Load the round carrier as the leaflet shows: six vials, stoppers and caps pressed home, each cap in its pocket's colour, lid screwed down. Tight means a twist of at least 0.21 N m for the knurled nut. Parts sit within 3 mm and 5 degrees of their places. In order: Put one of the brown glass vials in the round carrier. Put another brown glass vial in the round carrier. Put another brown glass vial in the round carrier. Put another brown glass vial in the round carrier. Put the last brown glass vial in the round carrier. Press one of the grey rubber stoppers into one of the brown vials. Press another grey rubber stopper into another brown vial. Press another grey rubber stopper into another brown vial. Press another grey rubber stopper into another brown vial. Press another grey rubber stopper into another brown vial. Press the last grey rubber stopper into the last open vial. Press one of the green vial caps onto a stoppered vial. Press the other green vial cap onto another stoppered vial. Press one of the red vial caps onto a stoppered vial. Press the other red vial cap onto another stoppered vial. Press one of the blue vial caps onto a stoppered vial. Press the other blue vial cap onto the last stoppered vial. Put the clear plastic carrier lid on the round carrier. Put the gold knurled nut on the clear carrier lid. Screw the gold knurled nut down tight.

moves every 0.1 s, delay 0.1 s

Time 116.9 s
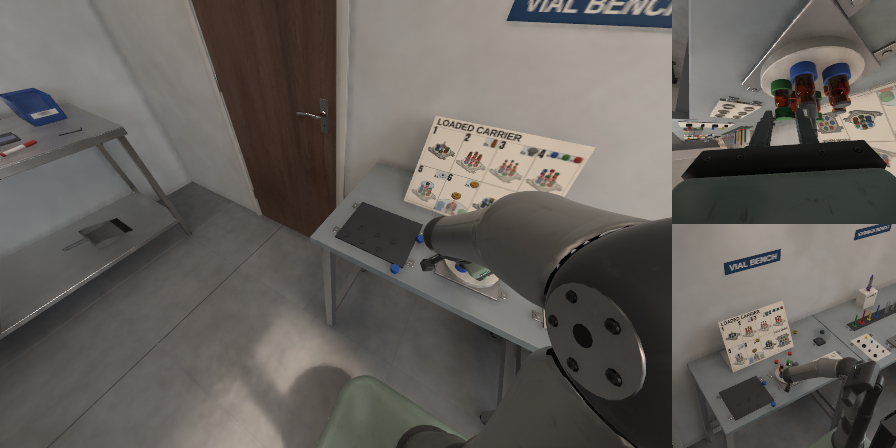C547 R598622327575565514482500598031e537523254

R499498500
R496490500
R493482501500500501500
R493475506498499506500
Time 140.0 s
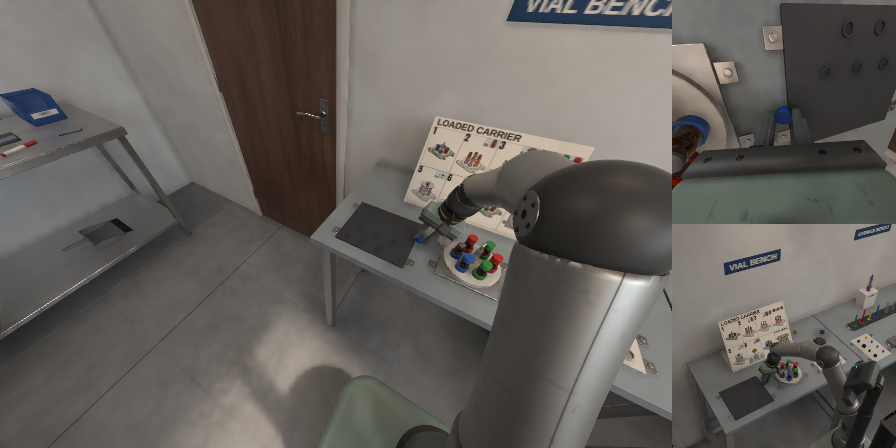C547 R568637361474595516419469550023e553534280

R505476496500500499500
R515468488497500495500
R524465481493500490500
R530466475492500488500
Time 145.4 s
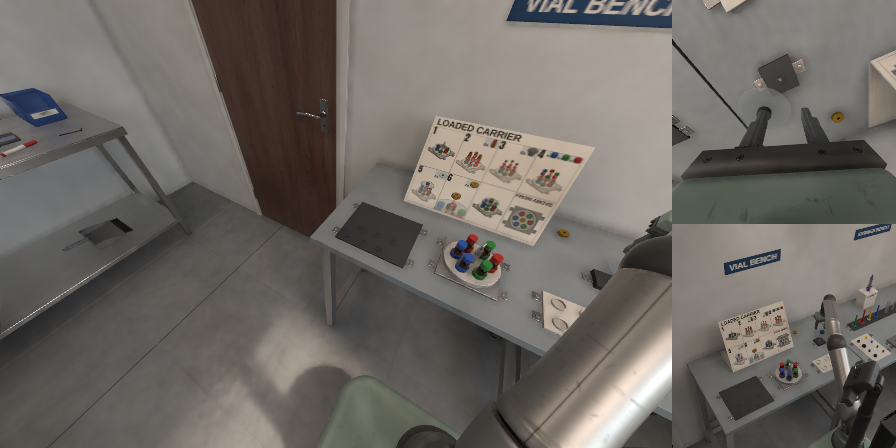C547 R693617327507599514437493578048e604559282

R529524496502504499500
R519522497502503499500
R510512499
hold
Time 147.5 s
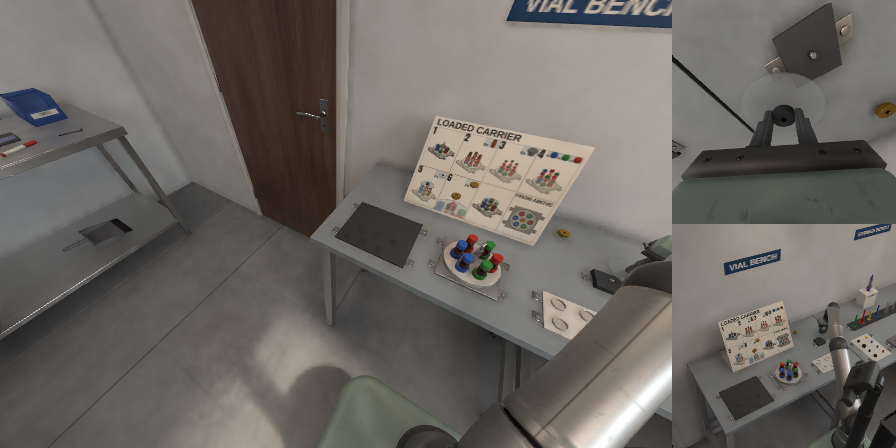C547 R705634326511597521442490581030e615570281

R467476503500500498500e464462506
R457477505500500498500e456458505
R452480505499500498500
R450482504499500498500
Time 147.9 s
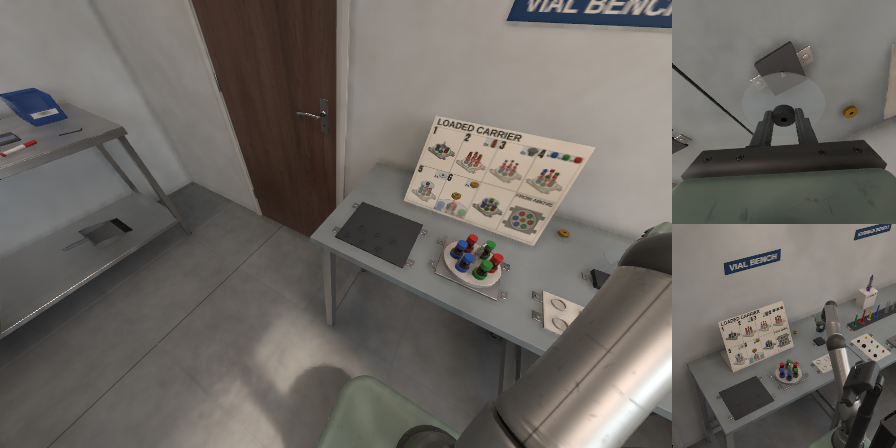C547 R692623328514597521442491581030e600555282

R449483505
R449484505500500498500
R449486505
R448487506499500498500
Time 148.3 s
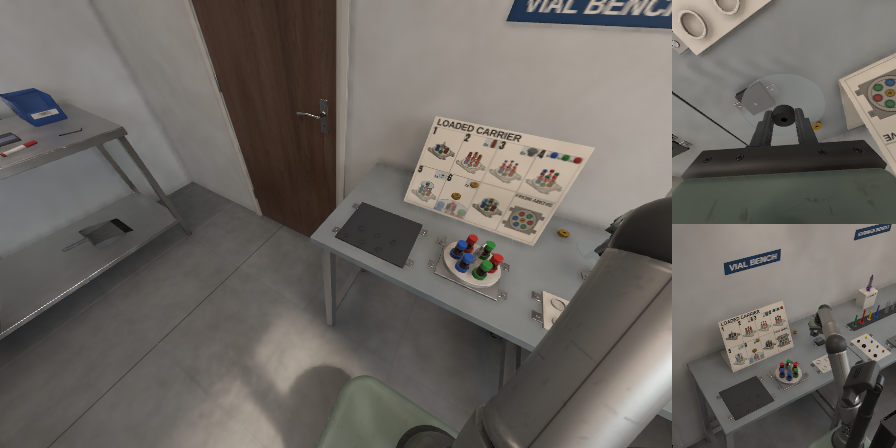C547 R669616330517596521442493581030e580539278

R449488506499501498500
R448489506500501498500
R448490505500500498500
R448491505
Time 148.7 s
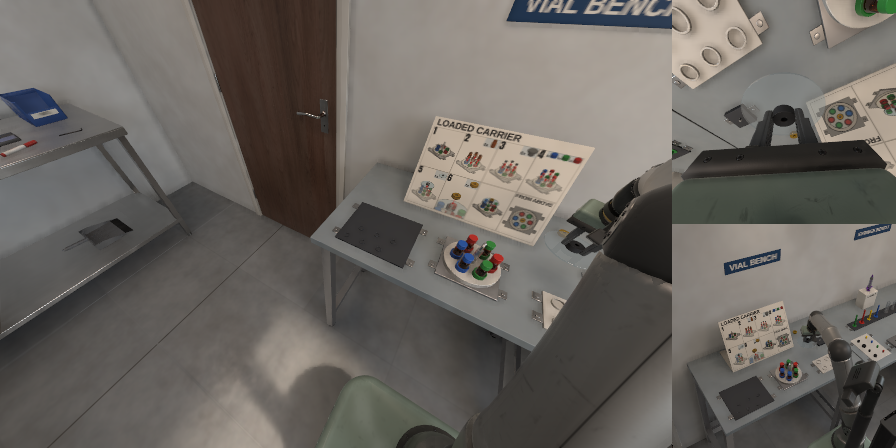C547 R646610333521596520442495581030e563529269

R448492505499500499500
R447494506499500498500
R447495506500500498500
R450497505500500498500
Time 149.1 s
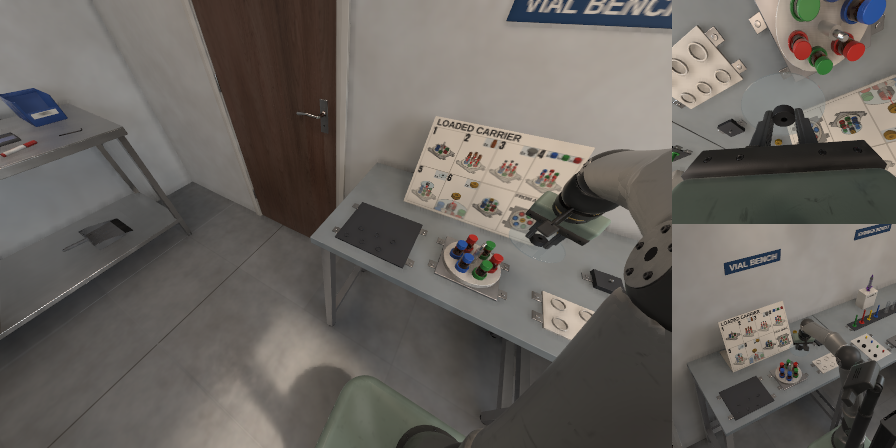C547 R622607336524595520442498581030e553524258

R453499504500500498500
R460502504
R471503503500500499500
R484502503
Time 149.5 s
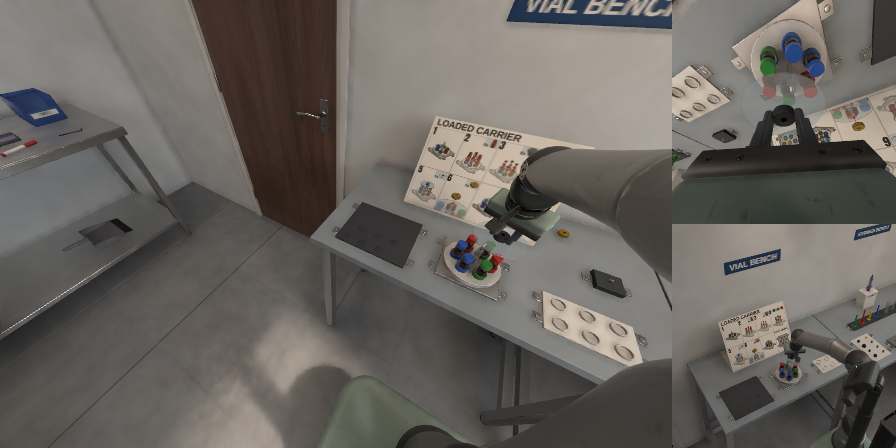C547 R602607338527594520442499581030e549522249

R495501501
hold
hold
R500504500499500501500
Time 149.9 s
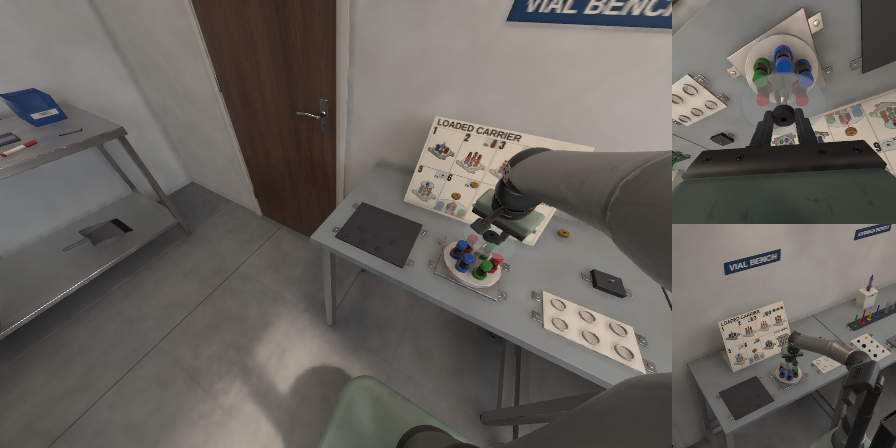C547 R598607338528594520442500581030e548521248

R500509500498500502500
R501509501
R501508500
R500509500
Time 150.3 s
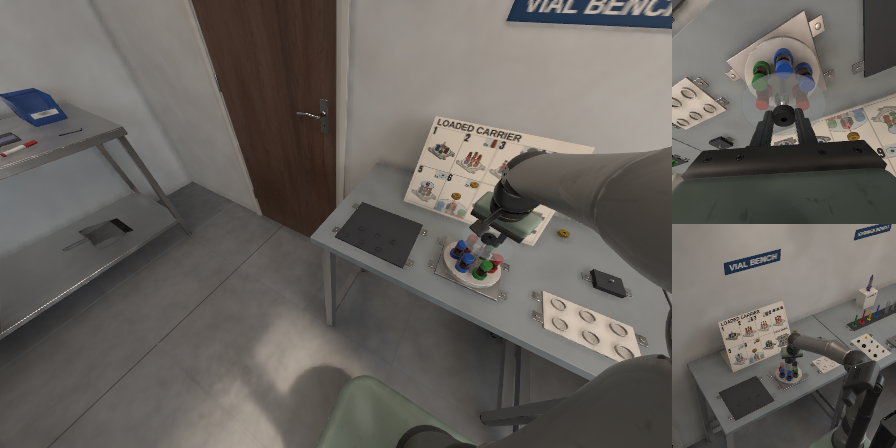C547 R598610338526595518442500581030e548522250

R500511500
R500511500
R500510500
R499510500
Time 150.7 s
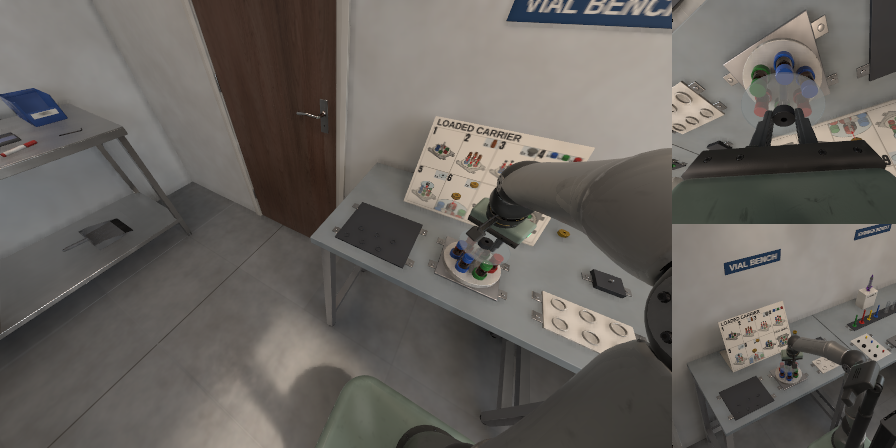C547 R598615338526595518442500581030e548522252

R500510500
R500507500
hold
hold
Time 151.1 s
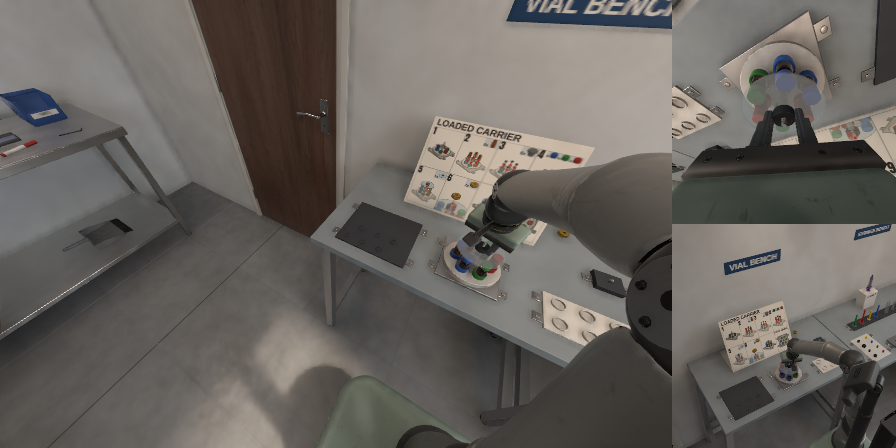C547 R598619338526595519442500581030e548523254

R500502500499500500515
R500501500500500500509
hold
hold
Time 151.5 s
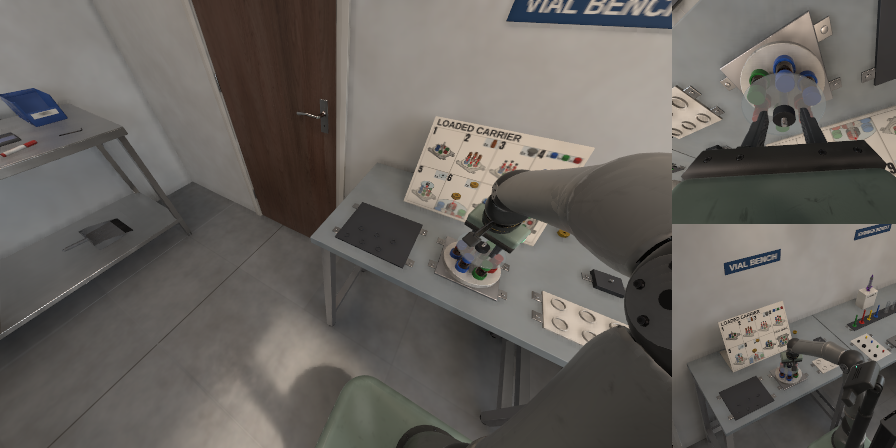C547 R598619338526595519442500581041e548523254

R500496499
R501485497
R508477495500497500500
R521475492500493500500
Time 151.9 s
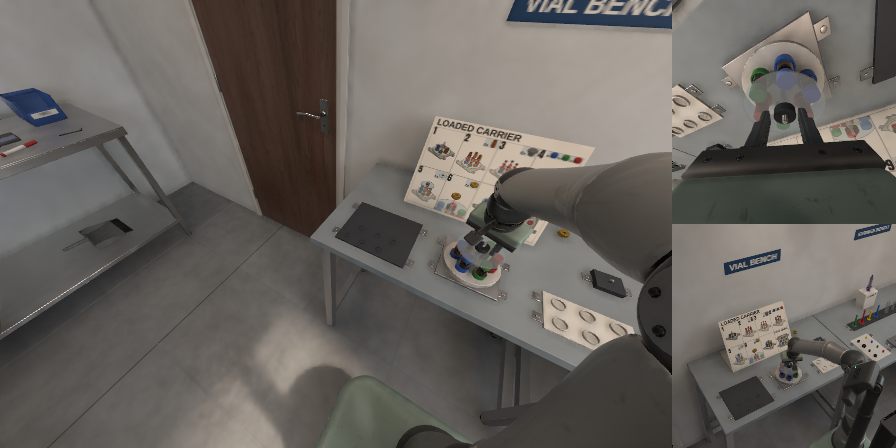C547 R598616338526595519442500581039e548522252

R534481492501490500507
R544487496502488499500
R549495501501488499500
R550500505501488499500
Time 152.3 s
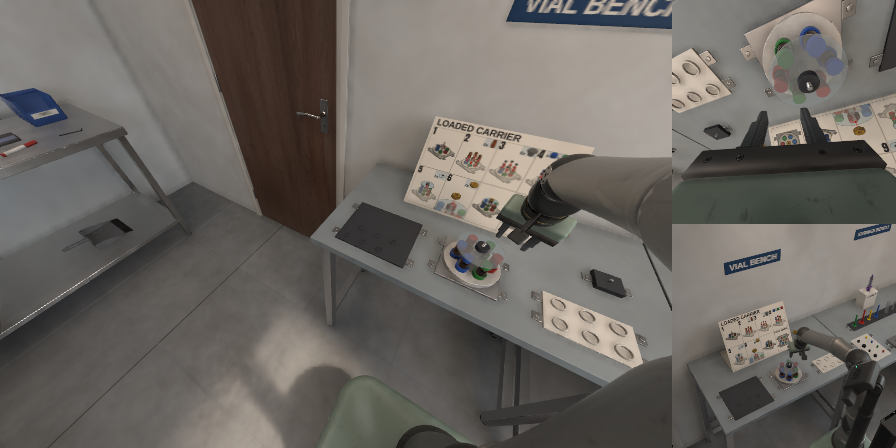C547 R612607335523594524431499572046e551522250

R550504507502487499500e515510532
R550506508502487499500
R549508510501488499500
R549510511501488499500
